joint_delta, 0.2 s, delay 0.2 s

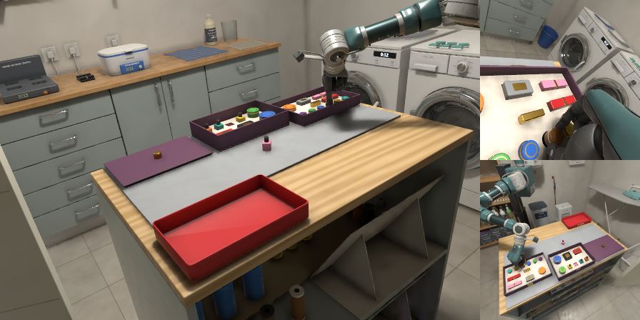R joints 104 120 -120 108 -141 84 -73, 194 -651 50, 0 -4 -100, -32 -95 4, 9, tips 15 30 124, 15 64 125, 7 45 63, -10 43 56, -22 42 51. Torso joints 725. Base. Camera 514 498 449, 0 -89 -45, -99 6 -10

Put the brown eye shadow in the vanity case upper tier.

R446484482527434483595491t501510497i502490497m500500500r500500500l501500500 B500500500
